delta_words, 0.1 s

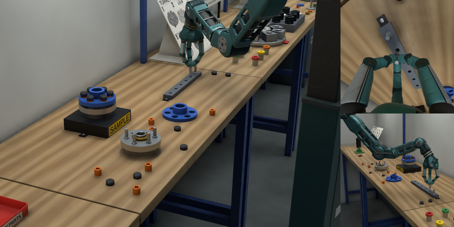R 88 686 2144, 0 100 0, 16 0 -99, 4, tips 0 -12 152, 9 5 152, -8 5 152. Base. Camera 760, 0 39 92, 100 -1 0

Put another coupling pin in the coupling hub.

R left 3 up 6 near 10 ccw 1 close 4t500512494i484491490m516491489 B500500500
